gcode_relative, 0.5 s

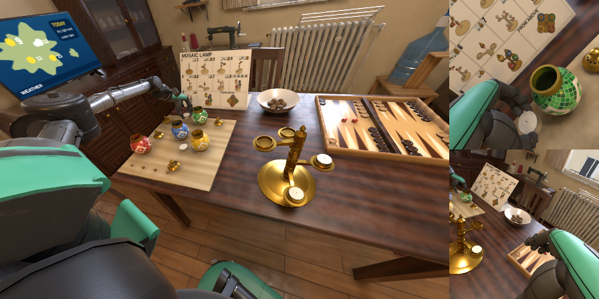R 512 -229 346, -10 37 -92, 73 66 19, 96, tips 15 -12 123, 21 106 124, 4 106 125, -13 107 122, -28 104 102. L 562 639 67, 0 0 -100, -100 -10 0, 31, tips 15 -23 124, 24 -69 126, 6 -69 125, -10 -42 57, -22 -42 51. Base. Head 35 37. Camera 154 51 475, 52 46 -72, 57 -81 -11

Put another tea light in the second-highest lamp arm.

T2 G91 G1 X-1.4 Y-0.8 Z23.5 A0.0 B0.0 C0.0 S16.0
T2 M100 (thumb) 0.1 -1.3 -0.2
T2 M100 (ring) 0.2 -0.9 -0.9
